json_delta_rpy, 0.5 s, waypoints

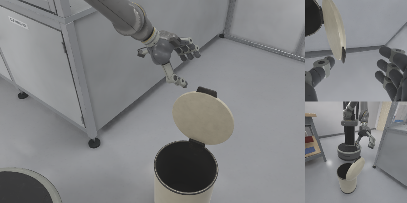R 780 302 683, 67 9 -74, 36 83 43, 90, tips 0 -57 176, 30 56 178, 0 56 178, -30 56 178. Camera 564 -454 1203, 10 75 -65, 99 -13 -1

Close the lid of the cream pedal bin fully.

{"arm": {"position": {"x": 26.5, "y": -4.9, "z": -27.6}, "rotation": {"roll": -12.3, "pitch": -11.6, "yaw": 2.9}, "index": {"index_x": 0.0, "index_y": 0.6, "index_z": 0.0}, "middle": {"middle_x": 0.0, "middle_y": 0.6, "middle_z": 0.0}, "ring": {"ring_x": 0.0, "ring_y": 0.6, "ring_z": 0.0}}}
